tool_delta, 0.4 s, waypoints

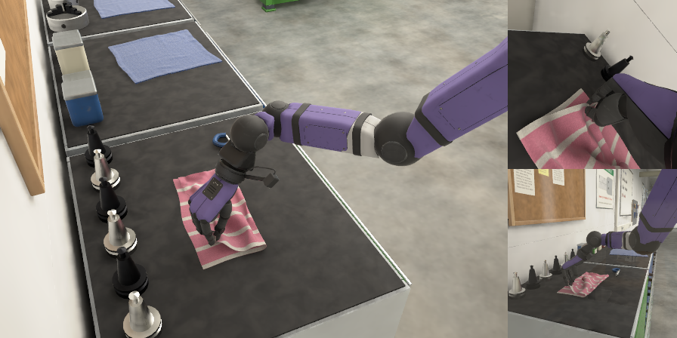R -93 747 671, 0 100 0, -76 1 -65, 0, tips 17 48 121, 21 62 122, 4 50 124, -12 50 120, -28 52 107. Base. Camera 1738, -1 64 77, 100 1 0

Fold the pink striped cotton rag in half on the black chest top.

R518512497500501492501t501521488i499489497m501490495r500500500l500500500 B500500500
